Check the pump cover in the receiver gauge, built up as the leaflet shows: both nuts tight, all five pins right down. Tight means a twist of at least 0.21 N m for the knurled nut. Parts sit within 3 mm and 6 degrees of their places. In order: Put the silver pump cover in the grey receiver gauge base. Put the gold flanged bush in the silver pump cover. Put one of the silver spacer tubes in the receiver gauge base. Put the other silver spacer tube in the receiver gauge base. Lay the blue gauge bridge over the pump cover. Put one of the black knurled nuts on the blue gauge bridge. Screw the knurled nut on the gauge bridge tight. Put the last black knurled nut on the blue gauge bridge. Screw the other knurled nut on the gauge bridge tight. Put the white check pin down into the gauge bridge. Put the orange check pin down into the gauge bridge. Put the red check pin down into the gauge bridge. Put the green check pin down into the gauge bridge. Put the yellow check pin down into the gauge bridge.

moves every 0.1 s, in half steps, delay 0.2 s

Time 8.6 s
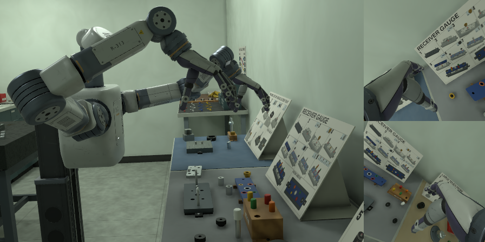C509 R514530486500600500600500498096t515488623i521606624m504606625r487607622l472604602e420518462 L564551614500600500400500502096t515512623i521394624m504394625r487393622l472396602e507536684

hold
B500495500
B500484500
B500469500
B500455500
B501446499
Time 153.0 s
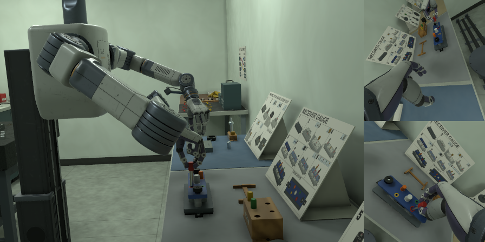C509 R503584548500600500599500516010t515534624i524559626m506559626r490543556l478542551e486538461 L513578653500600500459500591068t515495624i523412625m506412625r490460565l478461559e434498699

R500506500
R500506500
R500508500
R500518500
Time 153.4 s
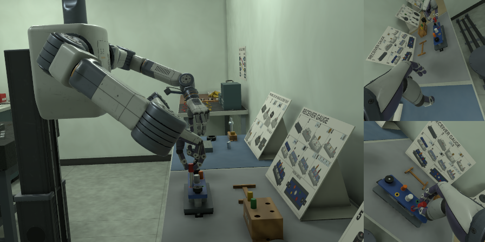C509 R503585548500600500599500516010t515534624i524559626m506559626r490543556l478542551e486538461 L513578653500600500459500591068t515495624i523412625m506412625r490460565l478461559e434498699

R500528500
R500534500e496506501
R501534498
R500534500
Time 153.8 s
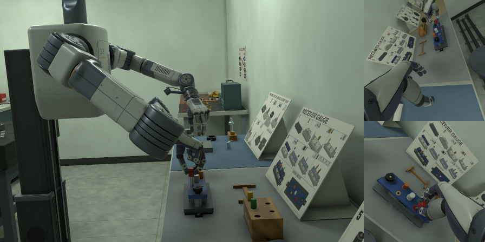C509 R503589548500600500599500516010t515534624i524559626m506559626r490543556l478542551e485540461 L513578653500600500459500591068t515495624i523412625m506412625r490460565l478461559e434498699

R498532499
R500522500
R500510500
R500504500
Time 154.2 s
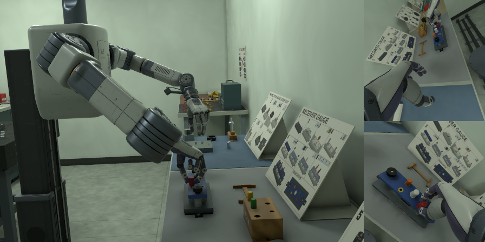C509 R503597548500600500599500516010t515534624i524559626m506559626r490543556l478542551e483542461 L513578653500600500459500591068t515495624i523412625m506412625r490460565l478461559e434498699

hold
hold
R500500500500506500500t500509498i499496499m500494498
R500500500500510500500t500503499i500499499m500498499
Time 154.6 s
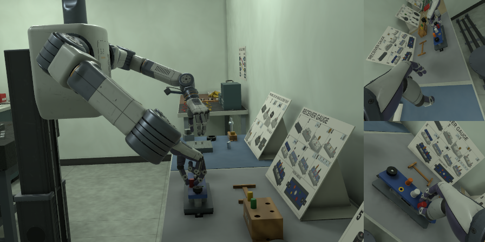C509 R503597548500600500599500516010t515534624i524559626m506559626r490543556l478542551e483543461 L513578653500600500459500591068t515495624i523412625m506412625r490460565l478461559e434498699

R500500500500508500500t500499500i500501500m500501500
Rt500497500i500503500m500503500
Rt500495500i500505500m500505500
Rt500494500i500507500m500507500r500498503l500499501
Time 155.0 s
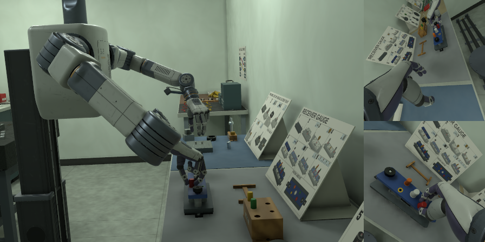C509 R503597548500600500599500511013t515532625i524560625m506560626r490543556l478542551e482544462 L513578653500600500459500591068t515495624i523412625m506412625r490460565l478461559e434498699

Rt500497500i500505500m500505500r500497504l501498505
Rm501502500r500498507l500499504
R500496500t500497500i500503500m501503500l500499502
R500476500r500499503l500500502
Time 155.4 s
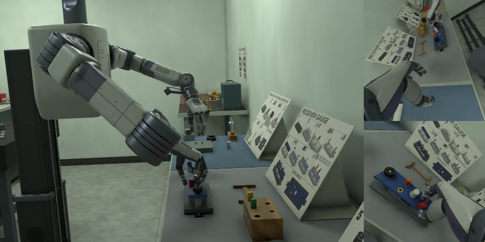C509 R503597548500600500599500510025t515527625i524566625m506567626r490541559l478540554e482544462 L513578653500600500459500591068t515495624i523412625m506412625r490460565l478461559e434498699

R504454495500498500500m500502499r500500502
R525452470500486500500r500500502e506450458
R547462443499472502500l501500502
R566478423499464502500r500500502
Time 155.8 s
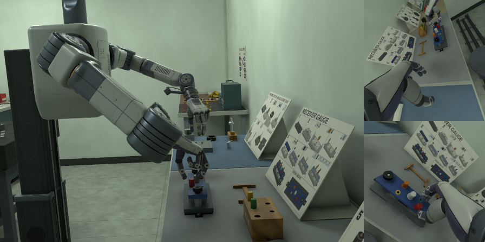C509 R504591547500600500599500512030t515524625i524569625m506569625r490540564l478540557e483542461 L513578653500600500459500591068t515495624i523412625m506412625r490460565l478461559e434498699

R570494414500464500500r500500501
R573500411502464501500l500500501
R573500413502464501500
R572498414502464501500l500499501e469434454
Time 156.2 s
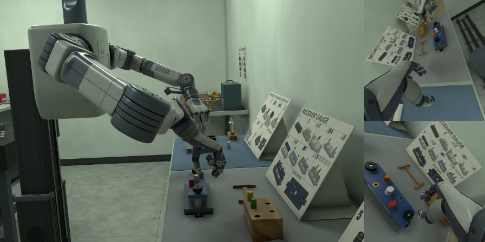C509 R518587531500600499593500537030t515524625i524569625m506569625r490540566l479540559e478527444 L513577652500600500459500591068t515495624i523412625m506412625r490460565l478461559e434498699

R572500414502464501500
R572500416502466501500
R566502423500468500500
R553510438501472498500
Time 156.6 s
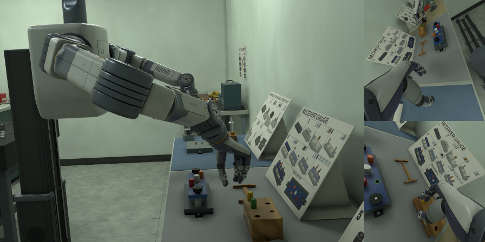C509 R533587513499600500580501560030t515524625i524569625m506569625r490540566l478539560e472513433 L513578653500600500459500591068t515495624i523412625m506412625r490460565l478461559e434498699

R535522458501478498500
R516524480500486500500
R506516493
R500506500500498500500
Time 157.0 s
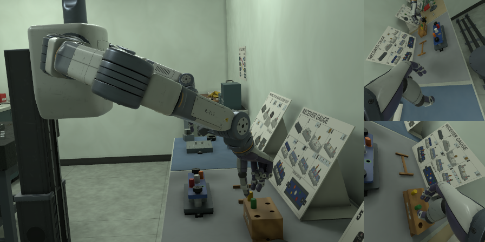C509 R543590501500600500567500574030t515524625i524569625m506569625r490540566l478539560e472508433 L513578653500600500459500591068t515495624i523412625m506412625r490460565l478461559e434498699

hold
hold
hold
R500516500t500506500i500495500m500496500
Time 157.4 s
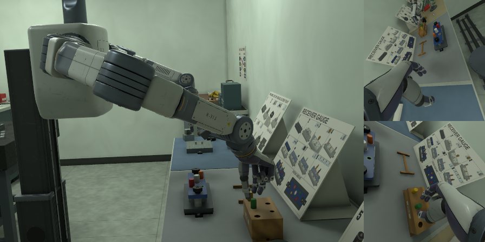C509 R544592501500600500566500575030t515524625i524569625m506569625r490540566l478539560e473509433 L513578653500600500459500591068t515495624i523412625m506412625r490460565l478461559e434498699

R502532501
R501534502t500506500i500494500m500496500
R500524500t500505500i500494500m500496500
R498514499t500505500i500494500m500496501
